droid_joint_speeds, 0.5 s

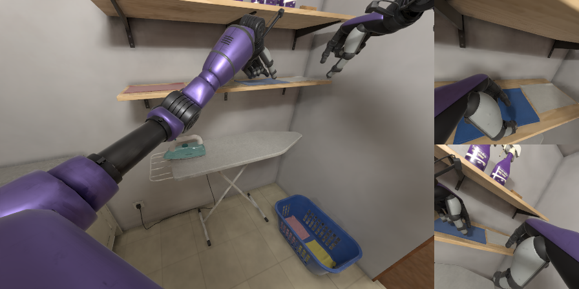R joints 115 20 -77 55 -100 52 -157, 1092 -122 1424, 40 30 -87, 84 26 48, 58, tips 27 24 218, 27 139 219, 11 76 130, -18 70 115, -37 69 104. L joints 99 4 -34 46 24 -78 81, 1162 150 1368, 48 -53 -70, -73 -68 2, 28, tips 26 -44 218, 34 -120 219, 5 -76 130, -17 -70 116, -38 -68 105. Torso joints 392. Camera 145 37 1453, 78 36 -51, 41 -91 -1

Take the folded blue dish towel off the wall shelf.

[-0.02, -0.01, 0.01, -0.03, 0.01, -0.04, -0.05, 0.66, 0.000, 0.000, 0.000, 0.000, 0.000, 0.000, 0.000, 0.000, 0.000, 0.000, 0.000, 0.000, 0.000, 0.000, 0.000, 0.06, -0.05, -0.01, -0.15, 0.00, 0.03, -0.04, 0.83, 0.000, 0.000, 0.000, 0.004, 0.000, 0.000, -0.005, 0.000, 0.001, 0.000, 0.000, 0.000, 0.000, 0.000, 0.000, 0.000]
